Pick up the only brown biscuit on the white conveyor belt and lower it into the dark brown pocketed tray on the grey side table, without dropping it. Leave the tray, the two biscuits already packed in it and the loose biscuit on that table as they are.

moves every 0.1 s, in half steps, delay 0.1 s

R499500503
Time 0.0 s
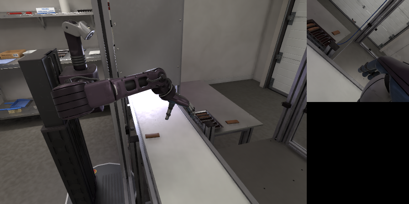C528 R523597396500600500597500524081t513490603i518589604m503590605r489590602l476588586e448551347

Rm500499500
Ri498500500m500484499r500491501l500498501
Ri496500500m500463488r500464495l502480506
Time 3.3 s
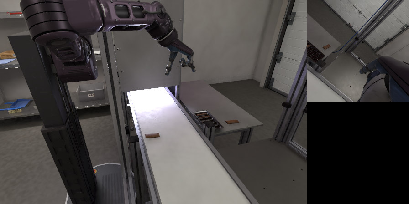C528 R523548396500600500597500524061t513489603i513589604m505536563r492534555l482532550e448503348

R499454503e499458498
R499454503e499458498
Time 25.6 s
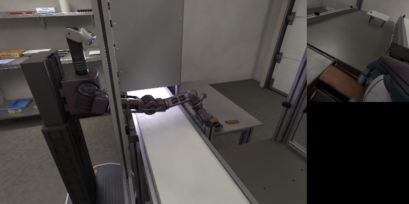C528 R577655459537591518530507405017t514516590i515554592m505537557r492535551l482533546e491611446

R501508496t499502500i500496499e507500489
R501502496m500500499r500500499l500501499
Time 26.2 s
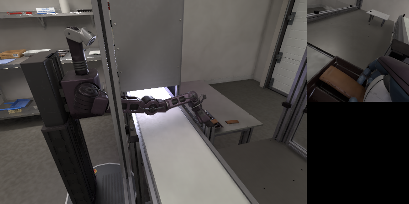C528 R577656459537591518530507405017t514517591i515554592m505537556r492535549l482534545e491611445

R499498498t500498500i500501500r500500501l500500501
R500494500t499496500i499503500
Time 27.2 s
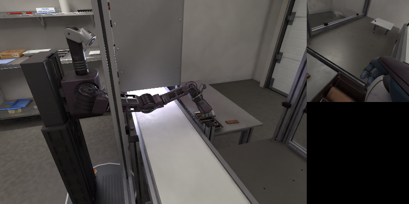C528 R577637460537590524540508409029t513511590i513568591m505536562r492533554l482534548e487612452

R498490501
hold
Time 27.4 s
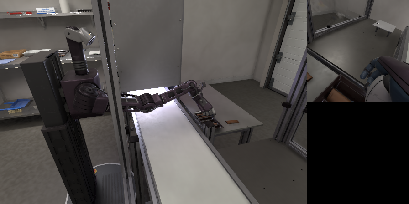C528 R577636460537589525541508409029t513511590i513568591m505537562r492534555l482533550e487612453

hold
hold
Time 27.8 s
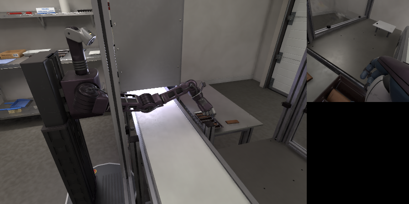C528 R577636460537589525541508409029t513511590i513568591m505537562r492534555l482533550e487612453

hold
hold
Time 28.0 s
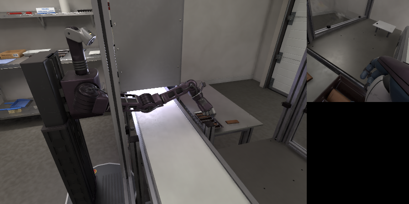C528 R577636460537589525541508409029t513511590i513568591m505537562r492534555l482533550e487612453

hold
hold
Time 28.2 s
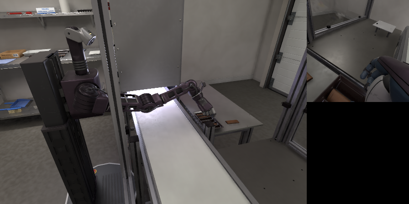C528 R577636460537589525541508409029t513511590i513568591m505537562r492534555l482533550e487612453

done
